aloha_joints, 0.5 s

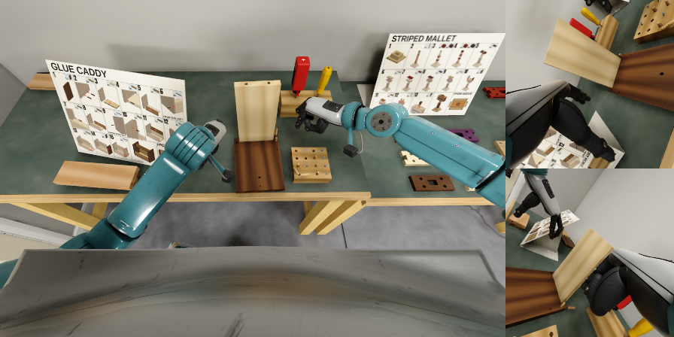R joints 39 47 -58 95 82 -24 -25, 500 -133 980, 21 36 -91, 62 67 41, 0, tips 21 44 80, 18 47 124, 6 44 75. L joints 16 14 -39 114 -10 -84 13, 436 119 959, 14 30 -94, -93 36 -2, 96, tips 15 12 123, 21 -102 125, 4 -107 125. Torso joints 437. Base. Head 0 62. Camera 96 0 1475, 47 0 -88, 0 -100 0
[0.276, 0.240, -0.684, 1.997, -0.167, -1.474, 0.233, 1.00, 0.015, 0.012, 0.123, 0.021, -0.102, 0.125, 0.004, -0.107, 0.125, 0.684, 0.816, -1.014, 1.659, 1.424, -0.410, -0.430, 0.00, 0.021, 0.044, 0.080, 0.018, 0.047, 0.124, 0.006, 0.044, 0.075, 0.437, 0.000, 0.000, 0.000, -0.001, 1.081]

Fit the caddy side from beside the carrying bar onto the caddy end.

[-0.014, 0.513, -0.324, 2.179, 0.238, -1.294, 0.318, 1.00, 0.015, 0.012, 0.123, 0.021, -0.105, 0.124, 0.004, -0.106, 0.125, 0.671, 0.881, -1.026, 1.765, 1.582, -0.493, -0.773, 0.00, 0.021, 0.045, 0.080, 0.018, 0.047, 0.125, 0.006, 0.044, 0.075, 0.437, 0.000, 0.000, 0.000, -0.002, 1.080]
